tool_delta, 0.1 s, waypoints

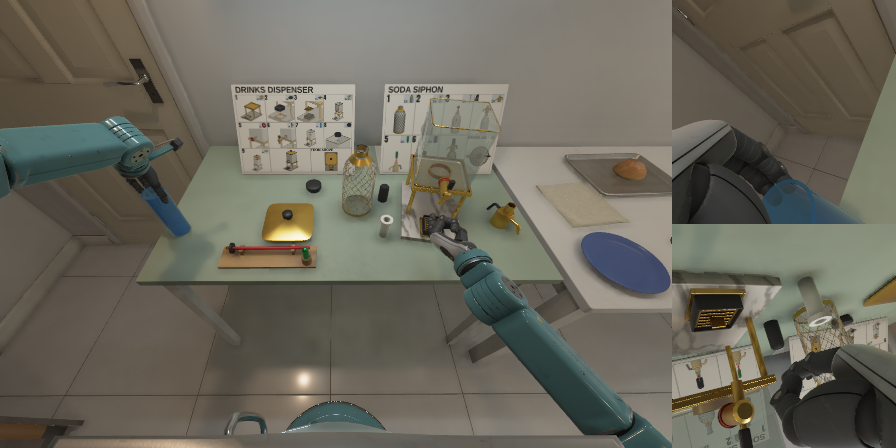R 279 424 389, 43 -19 88, -71 53 47, 0, tips 33 78 94, 29 110 121, 5 40 64. L -481 459 488, 0 100 0, 87 0 -50, 49, tips 15 -11 125, 21 -75 125, 4 -76 125. Base. Head 0 50. Camera 1370, 0 77 64, 100 0 0

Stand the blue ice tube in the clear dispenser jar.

R501500500t500500500i500500500m500500500 L500500496500500500485t501479497i500515497m500509498 B500500500
